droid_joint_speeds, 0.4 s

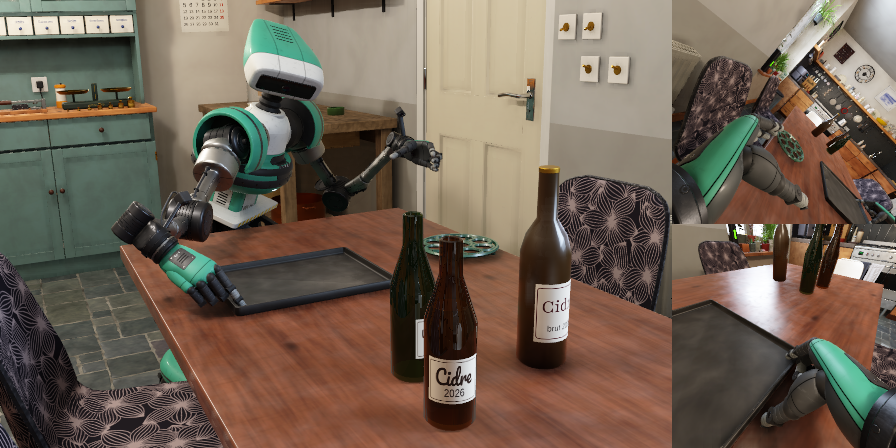R joints 32 57 67 52 58 -97 -27, 381 -734 765, 26 46 -85, 90 -43 4, 64, tips 16 -7 124, 15 100 125, 6 43 74, -10 40 66, -21 39 59. L joints 34 28 -6 126 74 -52 58, 542 51 916, -3 -99 -13, -100 4 -3, 96, tips 15 12 123, 21 -106 124, 4 -106 125, -13 -107 122, -28 -104 102. Torso joints 85. Camera 1049 -1852 1238, -35 90 -25, 93 36 -3

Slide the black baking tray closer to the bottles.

[-0.02, -0.06, 0.01, 0.14, -0.07, 0.08, 0.16, 0.35, -0.002, 0.000, 0.000, 0.000, 0.000, 0.000, 0.000, 0.000, 0.000, 0.000, 0.000, 0.000, 0.000, 0.000, 0.000, 0.00, 0.00, 0.00, 0.00, 0.00, 0.00, 0.00, 0.00, 0.000, 0.000, 0.000, 0.000, 0.000, 0.000, 0.000, 0.000, 0.000, 0.000, 0.000, 0.000, 0.000, 0.000, 0.000, 0.000]
